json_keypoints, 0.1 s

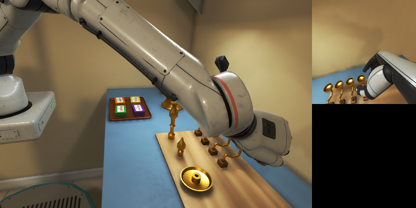R 766 -354 128, 32 66 -68, 88 -47 -4, 35, tips 21 27 177, 22 106 178, 9 62 105, -14 57 94, -30 56 85. Base. Camera 393 -678 392, 29 87 -39, 95 -30 5
{"arm": {"points": [727.1, -433.5, 209.9, 741.6, -341.4, 129.5, 790.4, -367.4, 127.5], "thumb": [21.1, 27.2, 176.7], "index": [21.7, 105.8, 178.1], "middle": [8.7, 61.7, 105.1], "ring": [-14.0, 57.2, 94.0], "little": [-30.3, 55.7, 84.6]}, "base": [0.0, 0.0, 0.000]}

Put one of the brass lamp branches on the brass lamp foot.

{"arm": {"points": [728.6, -433.7, 208.1, 743.3, -341.6, 127.6, 791.6, -367.5, 125.6], "index": [21.4, 105.4, 178.0], "middle": [8.7, 61.7, 105.2], "ring": [-14.1, 57.3, 94.2], "little": [-29.5, 55.8, 84.3]}, "base": [0.0, 0.1, 0.000]}
